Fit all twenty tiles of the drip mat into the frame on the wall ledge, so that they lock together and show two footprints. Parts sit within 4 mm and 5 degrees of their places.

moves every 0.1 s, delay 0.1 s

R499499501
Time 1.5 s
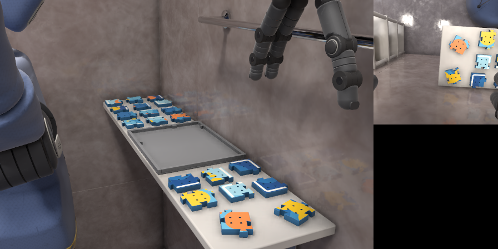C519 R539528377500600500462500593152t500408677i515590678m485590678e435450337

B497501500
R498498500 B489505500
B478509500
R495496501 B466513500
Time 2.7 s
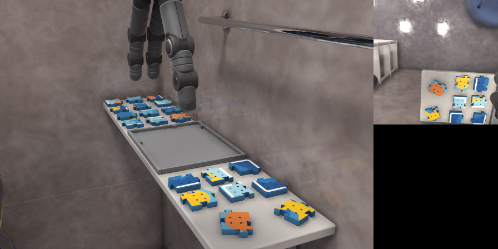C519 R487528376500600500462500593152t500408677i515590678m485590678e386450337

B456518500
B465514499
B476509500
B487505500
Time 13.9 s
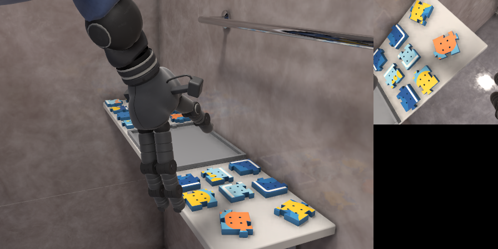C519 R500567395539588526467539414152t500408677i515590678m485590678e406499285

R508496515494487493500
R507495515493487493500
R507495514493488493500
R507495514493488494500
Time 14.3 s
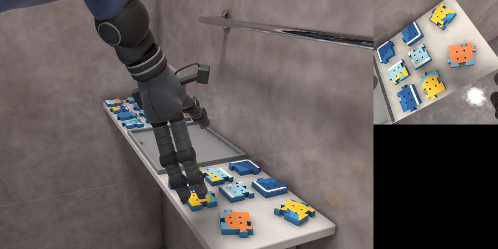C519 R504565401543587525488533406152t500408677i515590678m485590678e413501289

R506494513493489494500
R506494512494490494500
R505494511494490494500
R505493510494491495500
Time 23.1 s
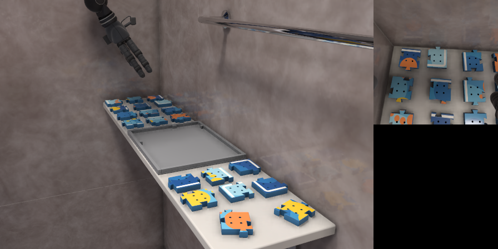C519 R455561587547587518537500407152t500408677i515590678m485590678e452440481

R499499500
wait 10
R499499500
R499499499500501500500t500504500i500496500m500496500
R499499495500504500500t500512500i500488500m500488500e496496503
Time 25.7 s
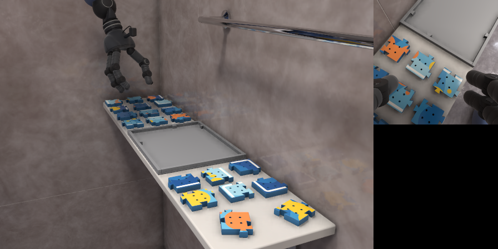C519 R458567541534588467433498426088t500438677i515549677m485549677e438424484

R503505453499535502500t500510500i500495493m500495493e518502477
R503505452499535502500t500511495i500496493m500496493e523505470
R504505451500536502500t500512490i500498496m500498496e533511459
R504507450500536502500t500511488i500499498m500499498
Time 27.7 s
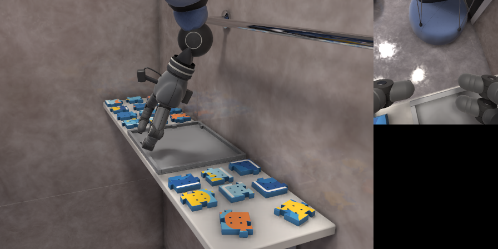C519 R477581453456590507499492600052t500462663i515537664m485537664e468460355

R540506470500533498500
R541504473500532498500e480521460
R541502475500531498500e480517464
R542503473500531498500e480518466
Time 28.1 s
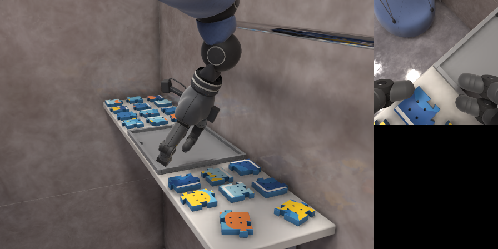C519 R494584440465590527546491589052t500462663i515537664m485537664e459471334

R541503474500531498500e481519469
R541504475500531498500e483518474
R538504478500528497500e486515480
R532503483500523497500
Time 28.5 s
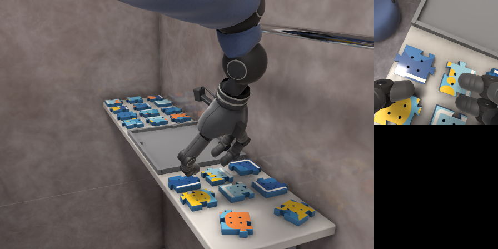C519 R513586429482590539581491559052t500462663i515537664m485537664e451478322

R523503488500517498500
R514505493500510499500
R507504497499505499500
R502501500
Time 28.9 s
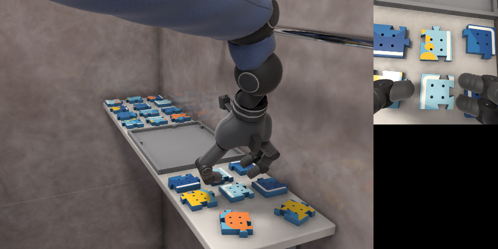C519 R524589422494590542593490536052t500462663i515537664m485537664e448482317

R499499501500500499500
R499498501
hold
hold
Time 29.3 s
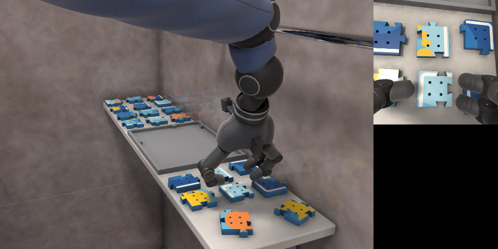C519 R525590422495591542593489535052t500462663i515537664m485537664e447482317

hold
R498498502
hold
hold
hold
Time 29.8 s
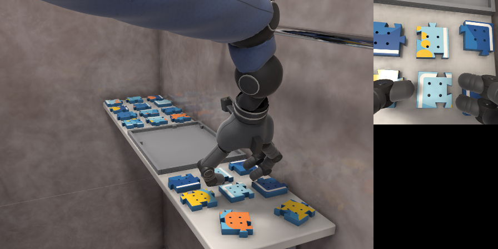C519 R525590423495591542593489535052t500462663i515537664m485537664e448482317

R501503501
R502508501500500499500
R501511500
R500510499
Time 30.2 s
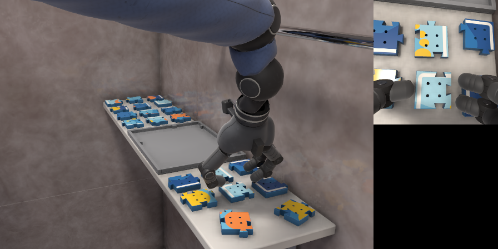C519 R525592423495591542593489535052t500462663i515537664m485537664e448483318

R500508500
R499505501
R499502501
Rt500500499
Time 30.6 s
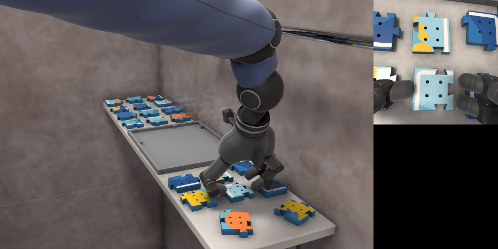C519 R526596422496591542593488535052t500462663i515537664m485537664e449484318

hold
hold
Rt500509496i500492496m500492496
Rt500512497i500488496m500488496
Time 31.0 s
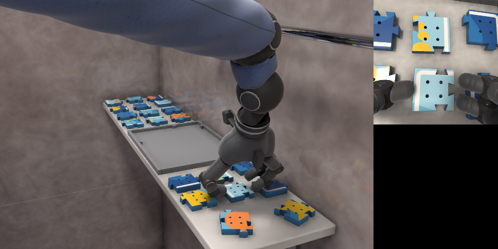C519 R526596422496591542593488535052t500462662i515537664m485537664e449484318

Ri500489497m500489497
Rt500496501i500490499m500502500
Rt500497500i500500499m500500499
Rt500502499i500499498m500497498
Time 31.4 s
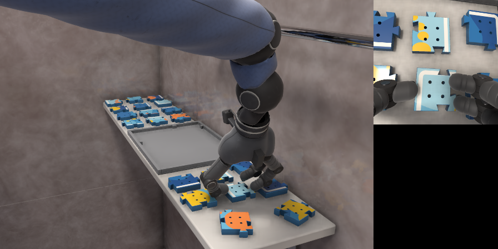C519 R526596422496591542593488535040t500465661i515524660m485534662e449484318

Rt500503500i500501499m500498499
Rt500503498i500499500m500497498
Rt500503497i500499500
Rt500503497i500498500m500496498
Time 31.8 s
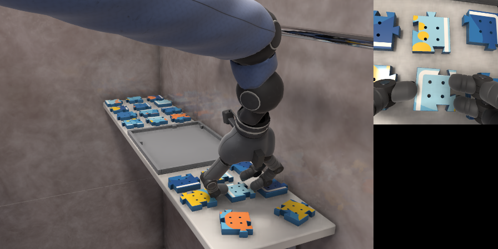C519 R526596422496591542593488535041t500465660i515524659m485534661e449484318

Rt500504498m500495498
R499497500
Rt500505498i500498499m500494497
R499497500m500493497
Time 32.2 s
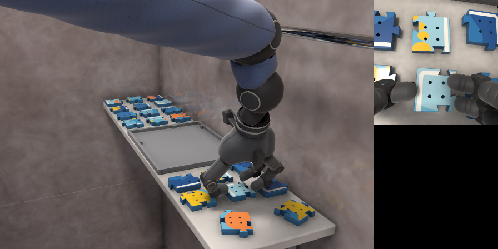C519 R526596422496591542593488535040t500466659i515523659m485534661e449484318

R499496500t500506497i500498499
R499495499m500492497e501497502
R499493499i500498499
R499490501t500509497i500496500m500488497
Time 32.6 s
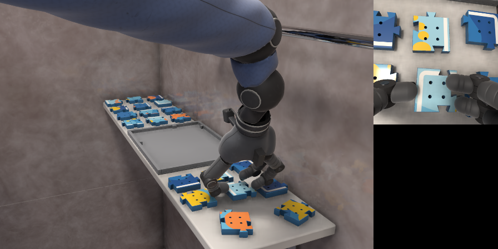C519 R526595422496591542593488535039t500466659i515521658m485535660e449484318

R499489501
R499488502t500510496i500496499m500487496
R499490501
Rt500510496i500497499m500485495
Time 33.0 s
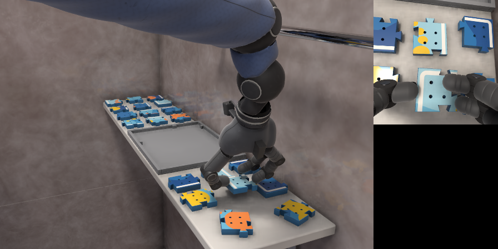C519 R526591422496591542593488535036t500467659i515517657m485535661e448482318

hold
hold
hold
R496493502500497500500
R493488504500494499500
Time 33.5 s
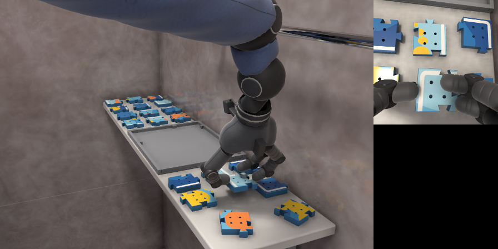C519 R526591422496591542593488535035t500467659i515514657m485535661e448482318

R485489508500485498500
R475494512501475497500e507491510
R469497516501467496500e510491513
R466496517500464495500e513496517
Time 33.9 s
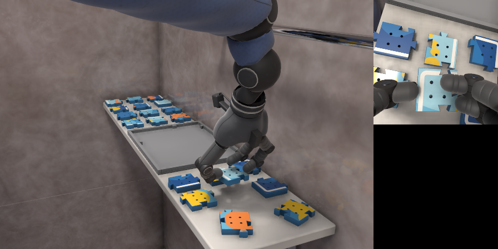C519 R520587425490591541583485554035t500467659i515514657m485536662e449479319

R466495518500462495500e515496519
R465494518499462496500e517489524
R466495519498462496500t500509497m500484494e519482530
R467497521497462495500e521478537
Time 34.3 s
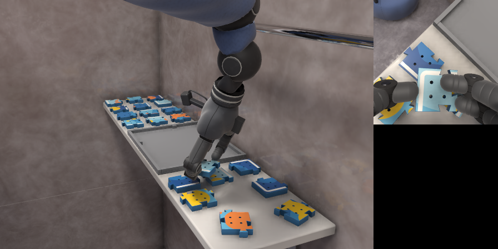C519 R506586432477592532543480588035t500468659i515514657m485536662e454476326

R470498522497462495500
R472498523496462496500e522474547
R476497525495462496500e522468555
R480495526495461496500e521468561
